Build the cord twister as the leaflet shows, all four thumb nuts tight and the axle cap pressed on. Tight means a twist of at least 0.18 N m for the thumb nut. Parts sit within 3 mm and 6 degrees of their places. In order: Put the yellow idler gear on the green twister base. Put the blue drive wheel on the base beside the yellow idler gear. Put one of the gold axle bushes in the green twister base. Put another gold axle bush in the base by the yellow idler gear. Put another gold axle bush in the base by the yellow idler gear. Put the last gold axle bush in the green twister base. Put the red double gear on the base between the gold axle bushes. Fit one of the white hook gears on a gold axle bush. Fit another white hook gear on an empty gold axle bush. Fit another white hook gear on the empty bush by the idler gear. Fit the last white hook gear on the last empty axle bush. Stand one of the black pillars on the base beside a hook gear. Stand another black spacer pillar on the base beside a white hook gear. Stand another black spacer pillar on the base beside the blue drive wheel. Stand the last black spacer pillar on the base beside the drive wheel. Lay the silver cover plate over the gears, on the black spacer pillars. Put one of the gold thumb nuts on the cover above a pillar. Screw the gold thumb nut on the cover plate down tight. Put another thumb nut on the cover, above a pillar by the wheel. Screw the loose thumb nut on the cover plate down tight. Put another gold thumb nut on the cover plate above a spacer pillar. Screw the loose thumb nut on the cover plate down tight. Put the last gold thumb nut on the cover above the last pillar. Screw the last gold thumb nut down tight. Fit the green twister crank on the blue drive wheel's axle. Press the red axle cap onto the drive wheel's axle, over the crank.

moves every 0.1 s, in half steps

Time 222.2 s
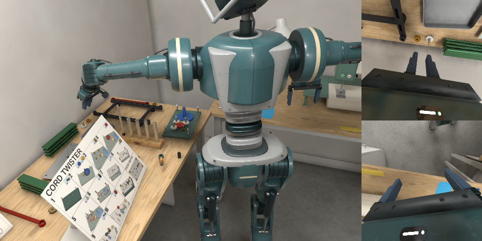C532 R628679553500600500400500497110e682599505 L364683583459588524452501412022e415605508

L451534488503496506500
L468538494
L482538495
L492534497500500503500
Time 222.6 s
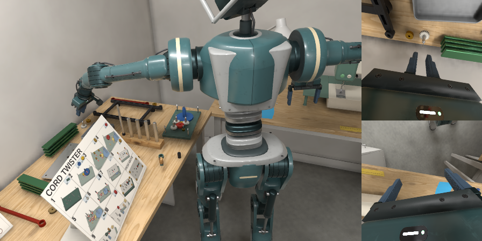C532 R628679553500600500400500497110e682599505 L356692581456587524453501411022e417611512

L496528498e508510517
L499520501500500500500
L499512501
hold
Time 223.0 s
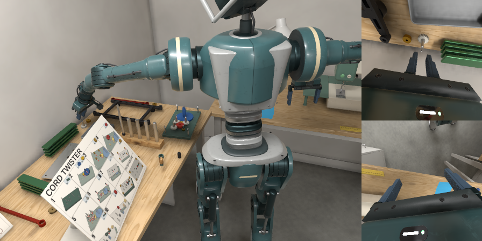C532 R628679553500600500400500497110e682599505 L356696581455586524453501412022e419613515

hold
hold
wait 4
L500502500
L500504500
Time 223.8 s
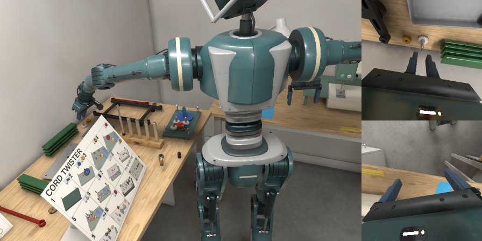C532 R628679553500600500400500497110e682599505 L356697581455586524453501411022e419613515

L501506501
L501508501
L500510500
L499512501
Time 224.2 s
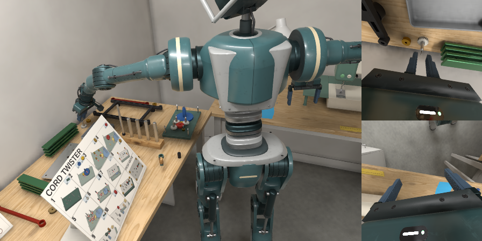C532 R628679553500600500400500497110e682599505 L356699581455586524454501411022e419614516

L499512501
L501512501
L501510499
L501510501
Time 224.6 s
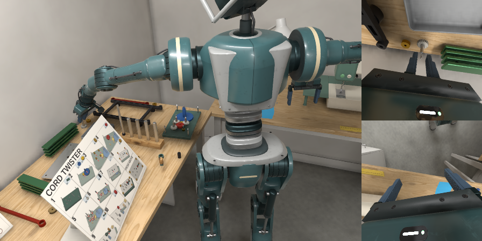C532 R628679553500600500400500497110e682599505 L356701581455586524454501411022e420616518

L499510501
L500512503
L500512500
L500512500
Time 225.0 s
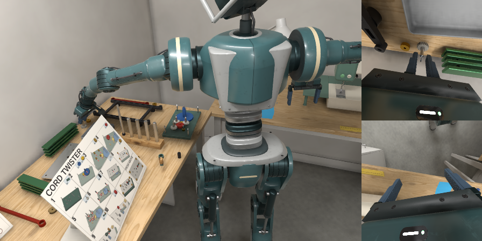C532 R628679553500600500400500497110e682599505 L356704582455586524454501411022e422618519

L501512501
L501512501
L500510500
L500508500
